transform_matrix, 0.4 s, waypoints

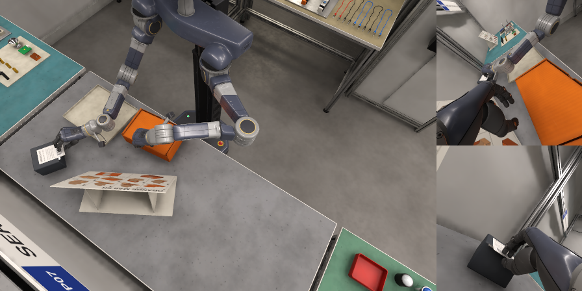R 735 -151 82, 69 -28 -67, 62 -26 74, 5, tips 15 36 125, 24 56 126, 7 57 126, -10 40 66, -22 39 60. L 461 160 175, 2 -5 -100, -34 94 -6, 30, tips 15 -24 124, 24 -69 125, 6 -69 126, -10 -40 66, -21 -39 59. Base. Camera 644 681 1183, -35 -25 -90, -67 74 5
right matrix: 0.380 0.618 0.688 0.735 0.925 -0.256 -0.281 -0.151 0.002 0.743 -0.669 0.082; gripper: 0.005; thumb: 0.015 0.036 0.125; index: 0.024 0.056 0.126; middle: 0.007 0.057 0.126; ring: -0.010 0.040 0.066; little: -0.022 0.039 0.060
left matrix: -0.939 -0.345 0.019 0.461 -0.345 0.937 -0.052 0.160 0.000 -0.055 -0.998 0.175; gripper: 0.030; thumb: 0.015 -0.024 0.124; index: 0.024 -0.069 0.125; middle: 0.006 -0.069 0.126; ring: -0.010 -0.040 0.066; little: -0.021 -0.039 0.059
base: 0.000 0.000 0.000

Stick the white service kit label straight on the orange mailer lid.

right matrix: 0.380 0.619 0.687 0.736 0.925 -0.256 -0.280 -0.151 0.002 0.742 -0.670 0.106; gripper: 0.000; thumb: 0.016 0.047 0.122; index: 0.023 0.050 0.123; middle: 0.006 0.051 0.123; ring: -0.010 0.040 0.063; little: -0.021 0.039 0.058
left matrix: -0.939 -0.345 0.019 0.462 -0.345 0.937 -0.053 0.160 0.001 -0.056 -0.998 0.175; index: 0.023 -0.069 0.125; middle: 0.006 -0.069 0.125
